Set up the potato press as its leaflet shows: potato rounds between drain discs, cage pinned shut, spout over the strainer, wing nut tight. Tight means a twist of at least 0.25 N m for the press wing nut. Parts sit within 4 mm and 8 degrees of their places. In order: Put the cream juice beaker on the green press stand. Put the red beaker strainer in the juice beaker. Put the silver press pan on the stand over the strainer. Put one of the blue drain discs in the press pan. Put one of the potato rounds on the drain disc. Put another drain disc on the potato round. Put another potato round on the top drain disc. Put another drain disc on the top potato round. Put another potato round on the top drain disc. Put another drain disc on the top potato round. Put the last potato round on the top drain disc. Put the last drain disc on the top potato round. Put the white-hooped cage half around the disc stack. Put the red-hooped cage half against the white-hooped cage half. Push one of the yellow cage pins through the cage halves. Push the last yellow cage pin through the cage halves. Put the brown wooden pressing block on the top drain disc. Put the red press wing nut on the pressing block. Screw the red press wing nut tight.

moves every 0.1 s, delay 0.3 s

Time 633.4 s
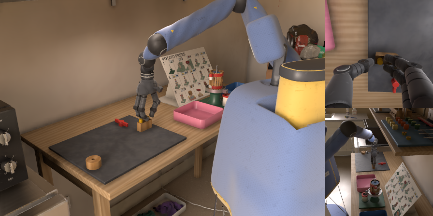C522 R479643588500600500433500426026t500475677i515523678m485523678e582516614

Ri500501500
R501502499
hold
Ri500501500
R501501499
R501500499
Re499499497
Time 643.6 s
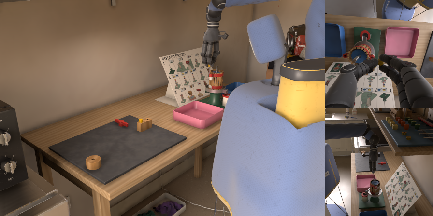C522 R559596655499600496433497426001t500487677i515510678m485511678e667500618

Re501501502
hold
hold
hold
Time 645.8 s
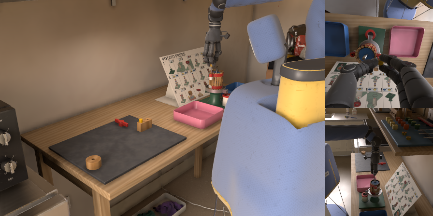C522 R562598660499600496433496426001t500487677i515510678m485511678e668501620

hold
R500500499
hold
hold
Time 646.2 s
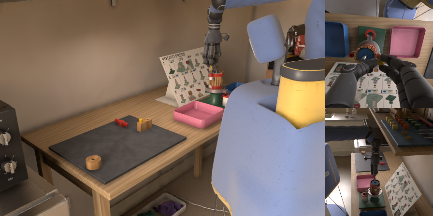C522 R562600660500600496433497426001t500487677i515510678m485511678e667502621

hold
R499501499
R499503499
R500504498499500499500
R500503498
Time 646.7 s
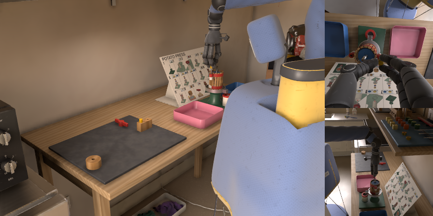C522 R562600660500600496433497426001t500487677i515510678m485511678e667502621

R499503499
R499503499e502507508
R500503498e503510512
R500503498e504510513
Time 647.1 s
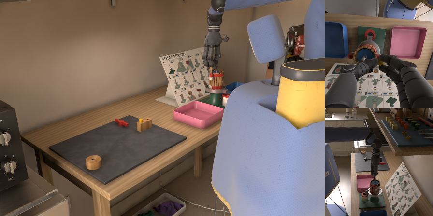C522 R562602660501600495433497426001t500487677i515510678m485511678e667502622

Re502506509
hold
hold
hold
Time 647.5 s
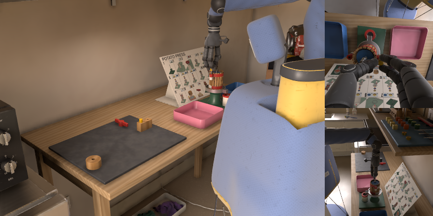C522 R562604660500600495433496426001t500487677i515510678m485511678e668505625

R500499499
hold
hold
hold
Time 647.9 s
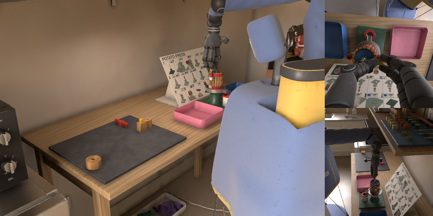C522 R562604660501600495433497426001t500487677i515510678m485511678e668506626

R499501498
R499502498
R499503499
R499503499
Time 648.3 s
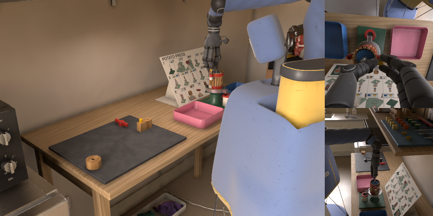C522 R562604660501600495433497426001t500487677i515510678m485511678e668506626

hold
hold
hold
hold
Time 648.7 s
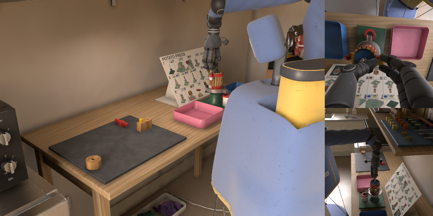C522 R562606660501600495433497426001t500487677i515510678m485511678e668506627

Rt500501499i500500499m500500499
Rt500497500i500503500m500503500
Rt500496500i500504500m500504500
Rt500496500i500504501
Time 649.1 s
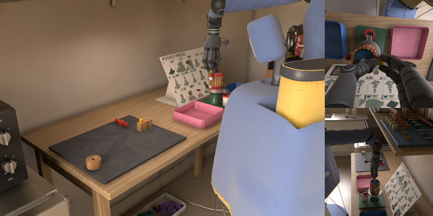C522 R562606660501600495433497426001t500487677i515510678m485511678e668507627

Ri500504501m500503500
Rt500499500i500502500m500501500
Ri500501500
Ri500499500
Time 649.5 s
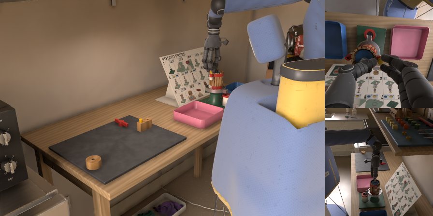C522 R562606660501600495433497426009t500483677i515514678m485515678e668507627

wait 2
R499495499t500501500
R498492498
R496490493501500500500
R494491488502500500500
R492493484503500500500
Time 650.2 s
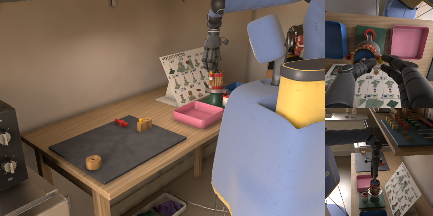C522 R562605660501600495433497426010t500483676i515515678m485515678e668506627

R492496482503500500500
R493498484503500500500
R494498488
R497499493
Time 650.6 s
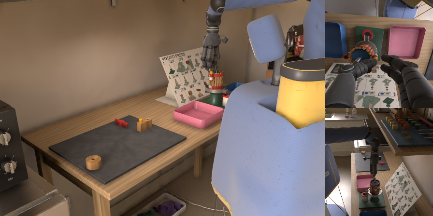C522 R560602656501600498433499426009t500484676i515515678m485515678e667505625

hold
hold
hold
R495500493t500491500i500509500m500508500e498500499
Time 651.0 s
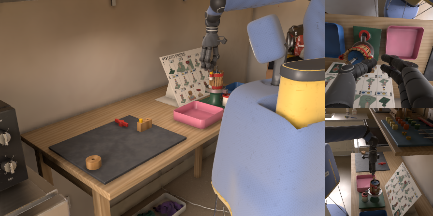C522 R558602652501600500433500426009t500484676i515515678m485515678e666504624

R490502487e494500500
R483504480e490500503
R478507475e486501506
R473510468i500501500e481502507
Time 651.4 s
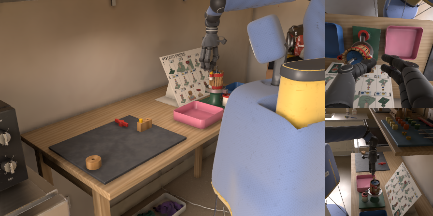C522 R557602651500600500433500426016t500480677i515518678m485518678e666504624

R470511462e478503507
R469512461e475504507
R468513461e473504507
R465514462e468505507
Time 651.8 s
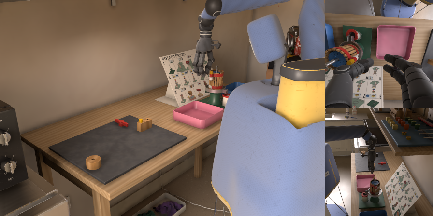C522 R547606639501600500433501426026t500475676i515524678m485523678e659503625

R462514464e464505506
R459514466e460506505
R458514468e458506504
R458514469e457507502
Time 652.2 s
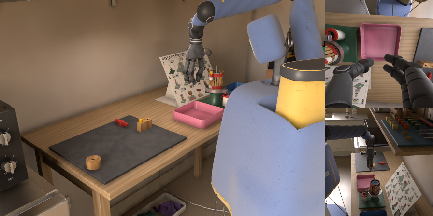C522 R534612624501600500433501426026t500475676i515524678m485523678e646504626

R459513469e457508500
R460513468e458509498
R461513468e459508496
R461514469e458509495
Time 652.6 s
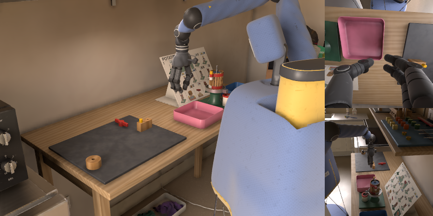C522 R517618611501600500433501426026t500475676i515524678m485523678e627505626

R460514469500500501500e456510493
R458515471e456512491
R458516472e456513490
R459517472e456514488
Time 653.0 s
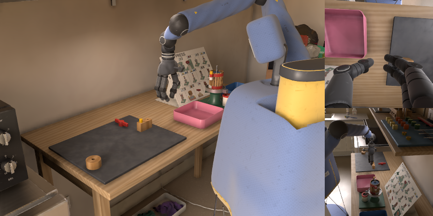C522 R500624598501600500433501426026t500475676i515524678m485523678e609508622

R460516472e457514487
R465517476e463515489
R472518483e470515493
R482517490
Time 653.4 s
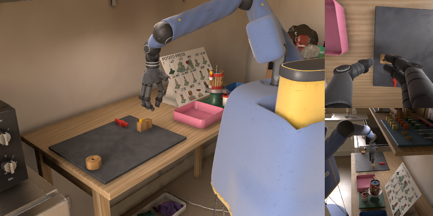C522 R483631586501600500433501426026t500475676i515524678m485523678e590513617

R490514495
R496507498
R499502499
hold
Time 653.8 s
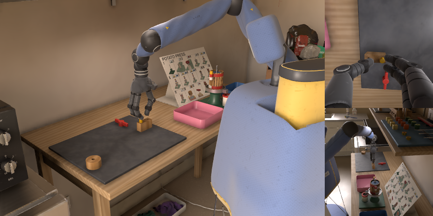C522 R473639580501600500433501426026t500475676i515524678m485523678e576518612

hold
hold
hold
hold
hold
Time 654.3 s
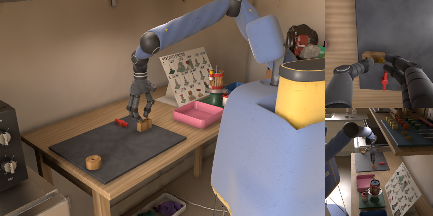C522 R472640580500600500433500426026t500475676i515524678m485523678e575520612

R501499500
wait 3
R500502498
R499505497
R499506498
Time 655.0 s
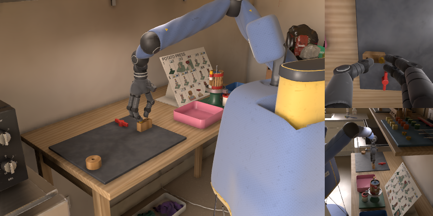C522 R472640580500600500433500426026t500475676i515524678m485523678e575520613

R499505498
hold
R500501499
hold
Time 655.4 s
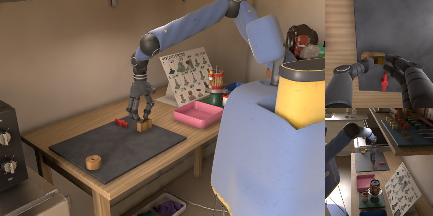C522 R472642580500600500433500426026t500475676i515524678m485523678e574521613

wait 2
Rt500505500i500495500m500495500
hold
Ri500495500m500495500
Rt500505500i500494500m500495500
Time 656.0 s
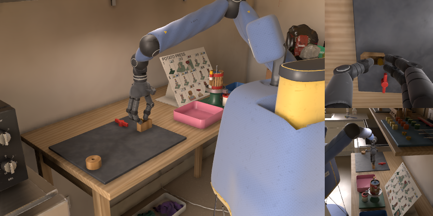C522 R472643579500600500433500426026t500475676i515524678m485523678e573521613

Rt500505500i500499500m500495500
Rm500495500
R501499499t500505500i500500499m500495500
Rt500505500m500495500
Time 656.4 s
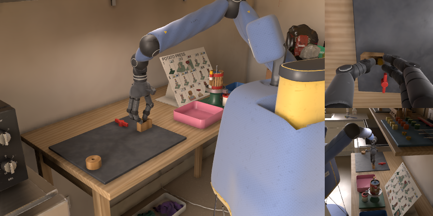C522 R472643579500600500433500426016t500480676i515519679m485518678e573521613

Rm500495500
Rt500499500m500494500
Rt500502499i500498500m500498499
Rt500505498i500496499m500497498
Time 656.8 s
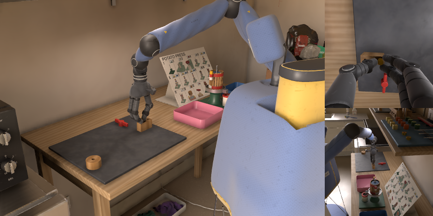C522 R472643579500600500433500426007t500486677i515519678m485513678e573521613

Rt500504498i500497499m500499498
Rt500503499
hold
hold
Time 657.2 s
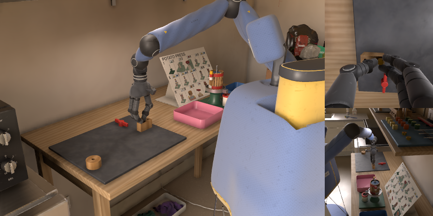C522 R472643579500600500433500426004t500487676i515517678m485510678e573521613

R500498499t500503499
R500497499
hold
hold
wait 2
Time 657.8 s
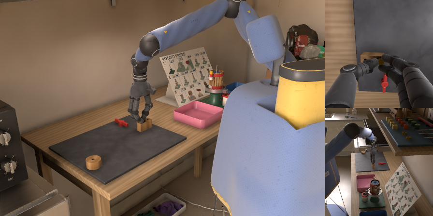C522 R472643579500600500433500426003t500488676i515516677m485510677e573521613

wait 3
Rt500502499m500499500
Rt500499500m500500501
Rt500498500i500502500m500502500
Rt500497500i500503500m500503500
Ri500503500
Ri500501500
Ri500498500
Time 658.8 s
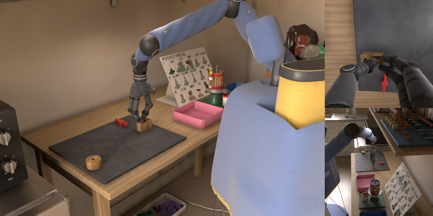C522 R472642579500600500433500426004t500487676i515516677m485510678e573521613

R501501499i500496500
hold
hold
R500499499
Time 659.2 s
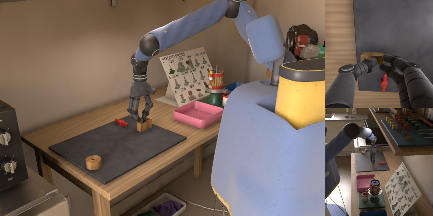C522 R472642579500600500433500426009t500485676i515518677m485513678e573521613

hold
hold
hold
hold
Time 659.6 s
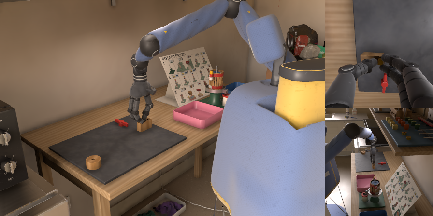C522 R472643579500600500433500426007t500485676i515515677m485513678e573521613

R500499498
hold
hold
hold
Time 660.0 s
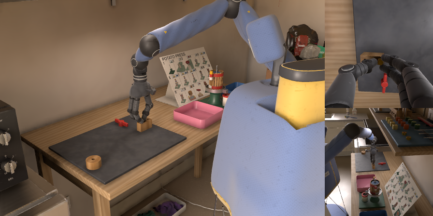C522 R472643579500600500433500426007t500485676i515515677m485513678e573521613

Rt500504501i500497501m500496501
hold
Rt500502500i500496500m500496500
Rt500502499i500499500m500498499
Rt500505498i500498499m500496498
